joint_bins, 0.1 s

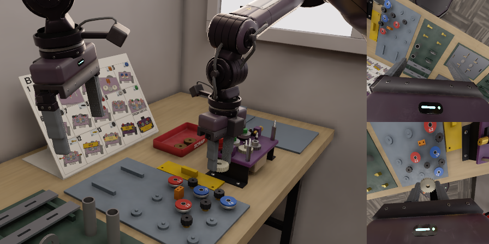R joints 97 15 -110 99 -70 4 3, 430 -18 144, 0 0 -100, -17 -99 0, 39. L joints 132 43 -137 90 -70 37 152, 523 286 304, -4 -14 -99, -36 92 -12, 110. Torso joints 849. Base. Camera 85 652 541, 51 -77 -38, -82 -57 3

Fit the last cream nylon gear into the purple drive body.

130 145 126 135 127 127 126 76 128 128 128 128 128 128 128 255 128 128 128 128
